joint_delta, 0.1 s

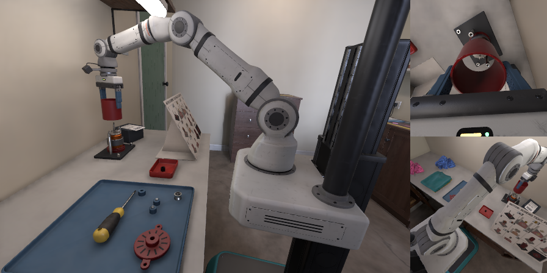R joints 10 48 57 0 75 -87, 739 -120 1011, 0 0 -100, 98 -22 0, 80. Torso joints 484. Base. Camera 156 613 1164, 19 -93 -31, -97 -22 6

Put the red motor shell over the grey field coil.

R504509506499483497490
